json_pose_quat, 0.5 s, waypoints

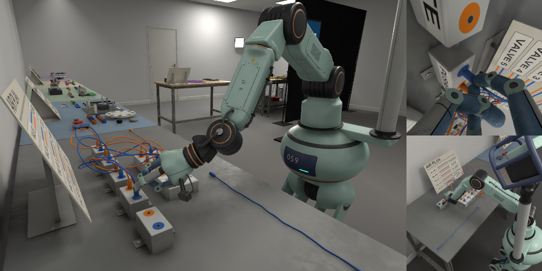R 705 -11 79, 70 -47 -54, 45 -29 84, 14, tips 0 28 102, 8 4 144, -8 4 143. Base. Camera 876 538 390, -53 -80 -30, -84 55 1
{"arm": {"position": [0.705, -0.011, 0.079], "rotation": [0.427, 0.770, 0.419, 0.223], "gripper": 0.014, "thumb": [0.000, 0.028, 0.102], "index": [0.008, 0.004, 0.144], "middle": [-0.008, 0.004, 0.143]}, "base": [0.000, 0.000, 0.000]}

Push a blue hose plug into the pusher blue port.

{"arm": {"position": [0.704, -0.011, 0.068], "rotation": [0.421, 0.773, 0.422, 0.219], "gripper": 0.021, "thumb": [0.000, 0.029, 0.102], "index": [-0.013, -0.007, 0.128], "middle": [0.012, -0.004, 0.129]}}
